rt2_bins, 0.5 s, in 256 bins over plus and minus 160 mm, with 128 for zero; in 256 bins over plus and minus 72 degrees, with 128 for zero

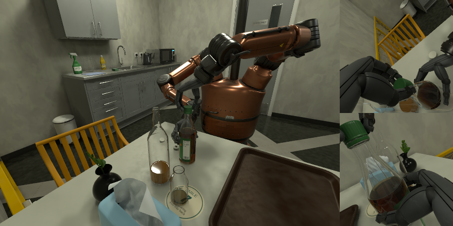R 590 -1 111, 60 76 -26, 78 -62 0, 58, tips 13 5 104, 17 74 105, 3 76 105, -11 75 102. L 589 -4 232, 0 0 -100, -23 97 0, 23, tips 24 -21 104, 15 -58 106, 2 -55 105, -10 -51 102. Camera 1037 244 426, -75 -54 -39, -58 82 -3

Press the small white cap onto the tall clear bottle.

0 128 128 128 128 128 128 120 128 128 128 128 128 128 128 128 128 128 128 128 128 128 149 128 128 128 62 121 143 128 129 114 127 129 112 128 128 111 128
